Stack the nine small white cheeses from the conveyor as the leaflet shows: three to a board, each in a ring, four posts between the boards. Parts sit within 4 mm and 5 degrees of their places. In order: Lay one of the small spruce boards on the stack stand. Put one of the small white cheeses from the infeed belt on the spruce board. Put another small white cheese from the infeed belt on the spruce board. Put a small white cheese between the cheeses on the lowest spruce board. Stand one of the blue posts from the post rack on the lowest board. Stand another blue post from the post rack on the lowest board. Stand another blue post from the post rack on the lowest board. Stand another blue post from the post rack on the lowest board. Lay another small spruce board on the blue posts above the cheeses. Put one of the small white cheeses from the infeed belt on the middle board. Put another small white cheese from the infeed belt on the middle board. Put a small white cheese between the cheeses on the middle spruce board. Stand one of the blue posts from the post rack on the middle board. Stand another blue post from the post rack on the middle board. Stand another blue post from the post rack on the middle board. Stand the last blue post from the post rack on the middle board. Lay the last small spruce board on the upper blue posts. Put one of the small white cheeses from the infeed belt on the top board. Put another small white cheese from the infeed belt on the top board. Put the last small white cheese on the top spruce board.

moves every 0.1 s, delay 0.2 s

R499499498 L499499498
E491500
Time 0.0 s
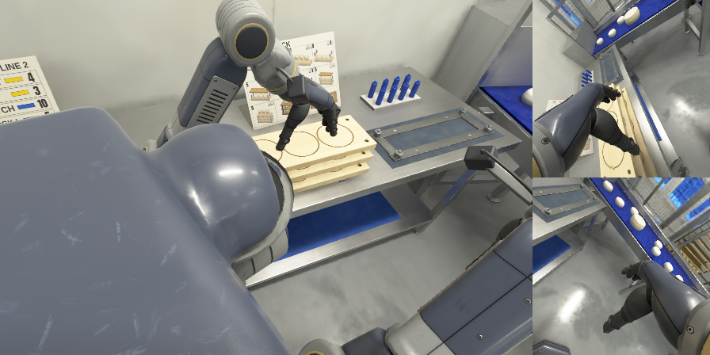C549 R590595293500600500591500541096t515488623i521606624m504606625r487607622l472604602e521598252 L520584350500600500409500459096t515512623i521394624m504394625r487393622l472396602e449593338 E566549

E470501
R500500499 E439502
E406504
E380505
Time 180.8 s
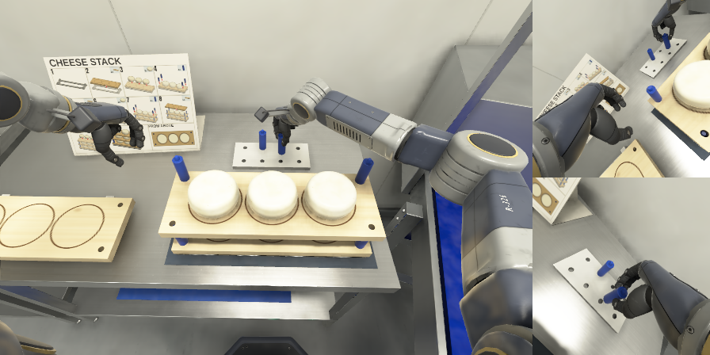C552 R512632391500600500473500596017t515531624i523563625m506562625r490541556l478541551e578574312 L428596344501600501468501405040t515481625i523425625m506426626r490460566l479461560e373556256 E500552

R500498499 L502500500
R501488499 L509501506
R501476498e502486502 L517504513
R503463497e504479502 L526507522500500501500
R504453494e507477500 L533508529
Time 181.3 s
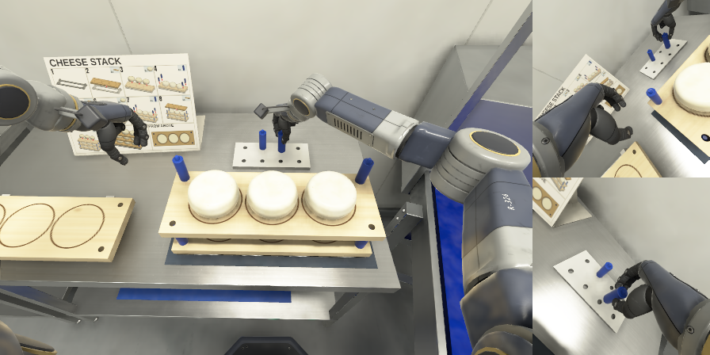C551 R512628391500600500473500596017t515531624i523563625m506562625r490543556l478542551e578573313 L431596346501600501468501405040t515481625i523426625m506426626r490460566l479461560e374556259 E500552

R506449491e508476499 L537509531
R508449487e510477497 L538509531500499500500
R511452481500497500500e517479492 L538509531
R514457475500492500500e520483490 L538509532
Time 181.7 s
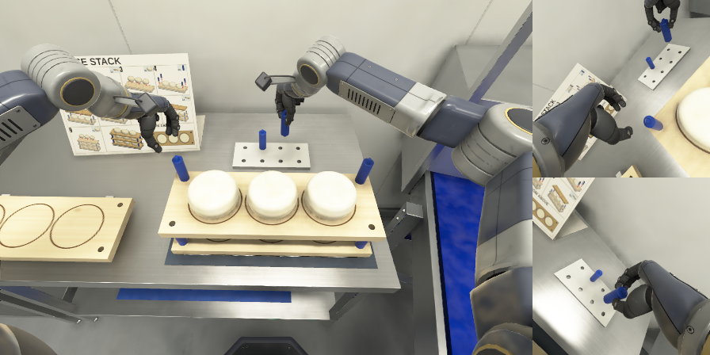C552 R513610389499600500473500596017t515531624i523563625m506562625r490543556l478542551e582563312 L443600358500600500468500405040t515481625i523425625m506426626r490460566l479461560e380555276 E500552

R519464469499487500500e528490484 L538509532
R522472463499484501500e532496480 L537509531
R525483458499483501500e535502475 L537509532
R526491455500483500500 L537510532501499500500
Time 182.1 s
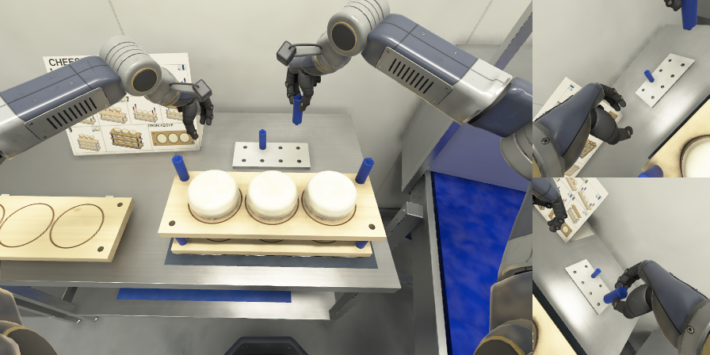C552 R520590376499600500459500591017t515531624i523563625m506562625r490543556l478542551e592555307 L462605374500600499469499405040t515481625i523425625m506426626r490460566l479461560e393556295 E500552

R527496455500484500500 L537510532
R527499454499484501500 L536511531e546507527
R527500454499484501500 L535514531e548506523
R527500454499484501500 L534517530501499500500
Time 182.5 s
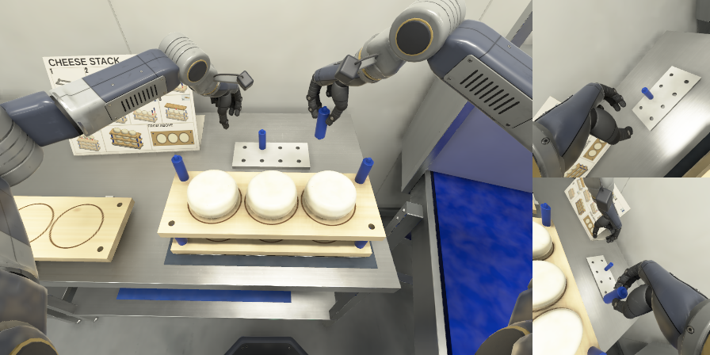C552 R532586357499600501438499578017t515531624i523563625m506562625r490543556l478542551e607558294 L478610389500600499470499405040t515481625i523425625m506426626r490460566l479461560e410558309 E500552

R526501453499484500500 L529520526
R525502454499483500500e518518463 L524522521
R523505458499482501500 L516526515
R521508461499483501500 L510527510
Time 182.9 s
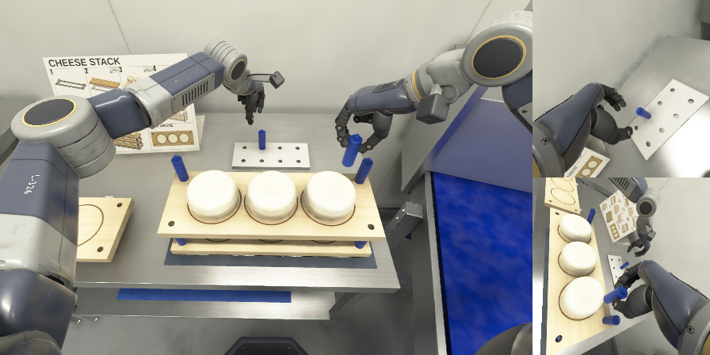C552 R543587337499600500421499561017t515531624i523563625m506562625r490543556l478542551e618566278 L493618402499600499470499404040t515481625i523425625m506426626r490460566l479461560e430562317 E500552

R519513465499486500500 L504523505
R517518470499490500500 L500516501
R512525477499495500500e501522472 L498507499
R507529483499498500500e498521476 L498501499
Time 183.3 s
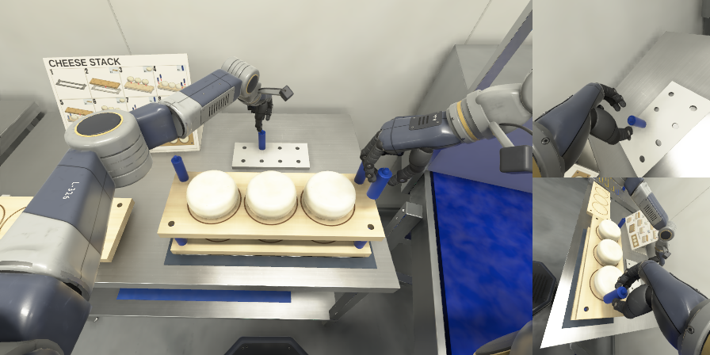C552 R553592321498600500409498541017t515531624i523563625m506562625r490543556l478542551e622576263 L497629406499600499470499404040t515481625i523425625m506426626r490460566l479461560e442569318 E500552

R503524491e497517484
R500516497e497510494
R499508500e499505498
R499502499
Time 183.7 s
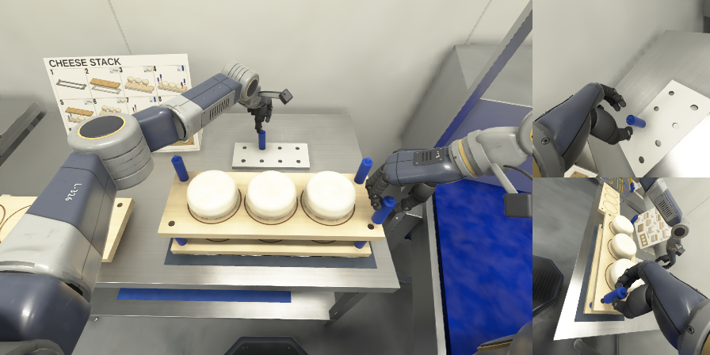C551 R556603315498600499408498538017t515531624i523563625m506562625r490543556l478542551e621585252 L497630406500600500471500404040t515481625i523425625m506426626r490460566l479461560e443570318 E500552

L499499498
hold
hold
hold
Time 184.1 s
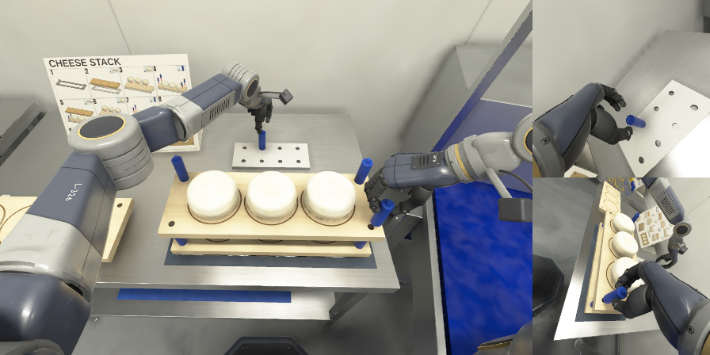C552 R556604315498600498408499538017t515531624i523563625m506562625r490543556l478542551e621587251 L497630406500600500471500404040t515481625i523425625m506426626r490460566l479461560e443570318 E500552

R498499500 L498499499
R497499499 L497499498
hold
hold
hold
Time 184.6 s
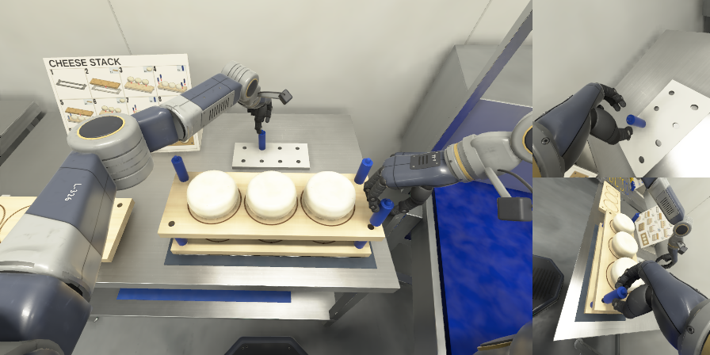C552 R556604315498600498408499538017t515531624i523563625m506562625r490543556l478542551e621586251 L497630406500600500471500404040t515481625i523425625m506426626r490460566l479461560e442570318 E500552

R499505500 L499506499
R499510501 L499514499
R499510500t500513496i500494498m499494498 L499519499
R499508499 L499520500
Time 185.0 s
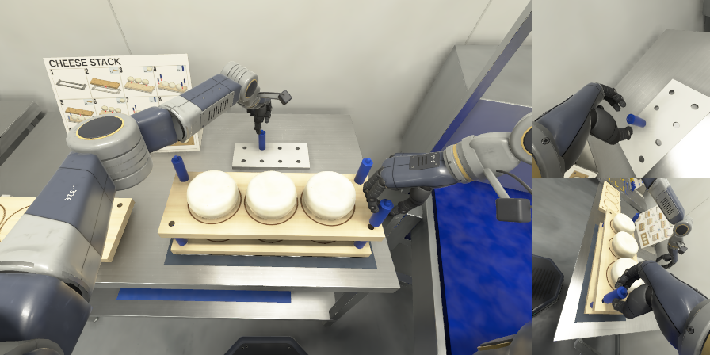C551 R556605315498600498408499538017t515531624i523563625m506562625r490543556l478542551e621587251 L497632406500600500471500404040t515481625i523425625m506426626r490460566l479461560e442571318 E500552

R499507499 L499517499
R499506499 L499511499
R499503499 L499505499
hold
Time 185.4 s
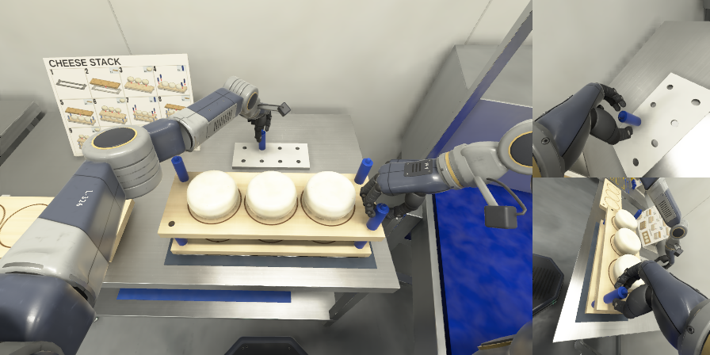C552 R556610315498600498408499538016t514531624i524562625m506562625r490543556l478542551e620590250 L497640406500600500470499404040t515481625i523425625m506426626r490460566l479461560e445575317 E500552

hold
Lt500495500i500504500m500505500
Lt500487500i500511500m500513500
Lt500487500i500511500m500513500
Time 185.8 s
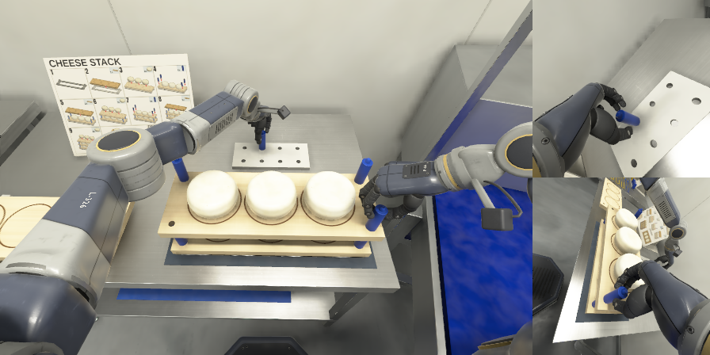C552 R556611315498600498408499539016t514531624i524562625m506562625r490543556l478542551e620591250 L497642407500600500471500404040t515481625i523426625m506426626r490460566l479461560e446576317 E500552

Lt500492500i500511500m500506499
Lt500500499i500505500m500502499
Lt500496499i500500499m500503499
Lt501489497i499501499m500505499r500500498l500500499
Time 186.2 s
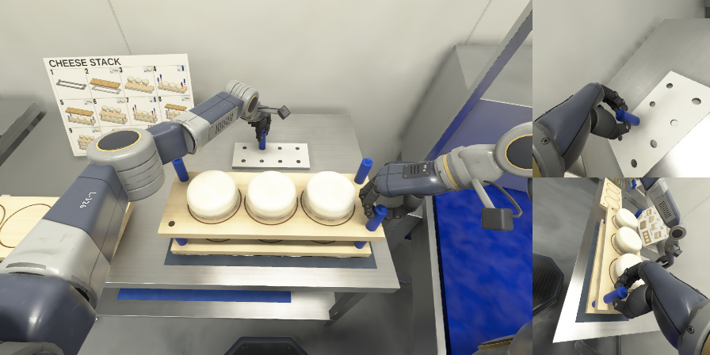C552 R556611315498600498408499538016t514531624i524562625m506562625r490543556l478542551e620591250 L497642407500600500471500404019t515471625i524437626m506437626r490460566l479461560e446576317 E500552

Lt502484496i499504499m500507498r500500497l501500497
Lt501486496i499506498m500507497
Lm500508497r500500497l501499497
L499498498r500500497l501499497
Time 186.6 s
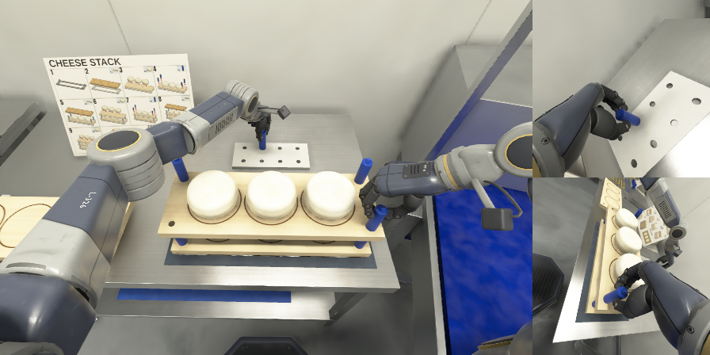C552 R556611315498600498408499538016t514531624i524562625m506562625r490543556l478542551e620591250 L497642407500600500471500404017t515469624i523436625m506438626r490460564l479461558e446576317 E500552

L499493498
L499487498m499508497r500500497l500500498
L499483498t501486496l500500498e497491502
L499480498r500499497l500500498e496488502
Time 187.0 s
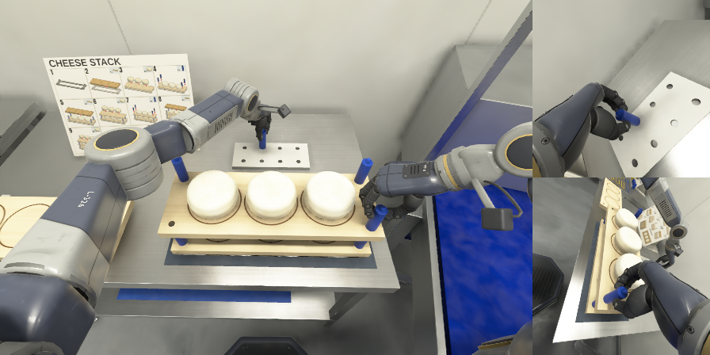C552 R556611315498600498408499538016t514531624i524562625m506562625r490543556l478542551e620591250 L497640406500600500470500404017t515469624i524437625m507438626r490460561l479460554e445576317 E500552

Rt502512497 L498482499i499506499l500499498e498490502
L499487499m500509496
L499493499r500499499
hold
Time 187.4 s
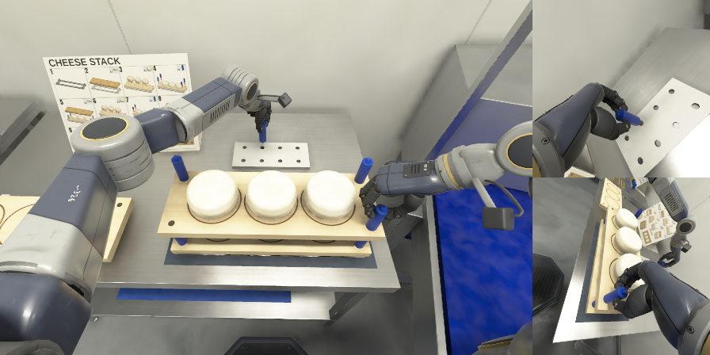C552 R556610315498600498408499538016t514531624i524562625m506562625r490543556l478542551e620590250 L497632406500600500471500404017t515469624i524437625m506438626r490459557l479460552e443571318 E500552

Lt501485496r499499499l500499499
hold
Rt501510497i499496499m500495498
Rt500503500i500499500m500498500
Rt500499500i500501500m500501500
Rt500498500i500502500m500502500
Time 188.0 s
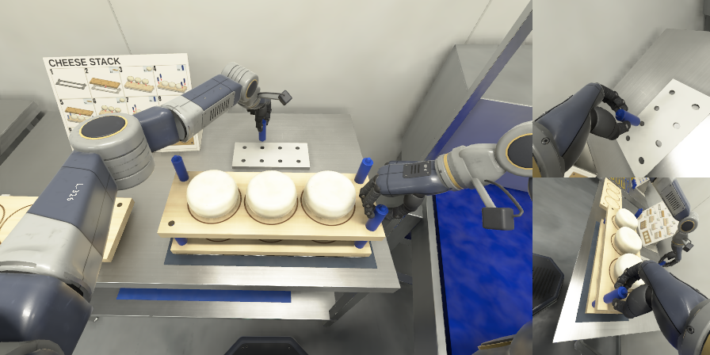C552 R556610315498600498408499538017t515531624i524562625m506562625r490543556l478542551e620590250 L497631407500600500471500404017t515469625i523437625m507438626r490458556l478458551e443570318 E500552

Rt500497500i500503500m500504500
Rt500496500i500504500m500504500
Rt500495500i500505500m500506500r500498504l500499504
Rr500499504l500499503
Ri499503500m501503500r500498507l501498506
